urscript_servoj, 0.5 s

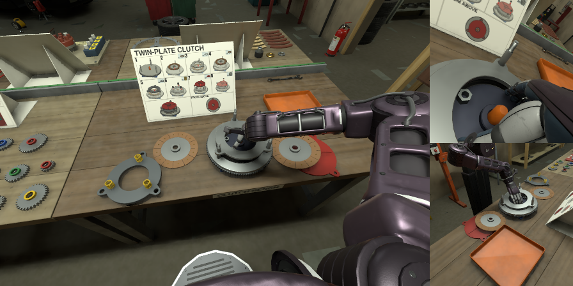R joints 88 55 -115 115 40 -64 109, 495 -211 916, 0 16 -99, 89 -45 -7, 81, tips 40 1 103, 19 100 99, 3 102 103, -12 96 100, -32 103 71. Torso joints 717. Base. Head -13 52. Camera 126 -25 1431, 60 -14 -79, -23 -97 0
servoj([1.5318, 0.9586, -2.0033, 2.0049, 0.6898, -1.1227, 1.8971])
rq_move(0)
set_thumb([0.040, 0.001, 0.103])
set_index([0.019, 0.100, 0.099])
set_middle([0.003, 0.102, 0.103])
set_ring([-0.012, 0.096, 0.100])
set_little([-0.032, 0.103, 0.071])
set_torso([0.717])
set_base([0.000, 0.000, 0.0000])
set_head([-0.2310, 0.9070])

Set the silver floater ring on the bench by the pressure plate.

servoj([1.5552, 0.9176, -1.9817, 1.9667, 0.8316, -1.1605, 1.8843])
set_thumb([0.065, -0.023, 0.081])
set_middle([0.003, 0.108, 0.100])
set_ring([-0.010, 0.098, 0.100])
set_base([0.000, 0.000, -0.0004])
